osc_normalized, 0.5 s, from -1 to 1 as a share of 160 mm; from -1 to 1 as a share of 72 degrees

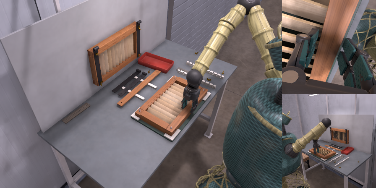R 467 12 54, 0 0 -100, -98 -19 0, 50. Base. Camera -108 895 1127, 55 -48 -69, -66 -75 0

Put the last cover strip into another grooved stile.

[0.341, 0.059, 0.312, 0.001, -0.002, 0.000, 0.11, 0.000, 0.000, 0.000]
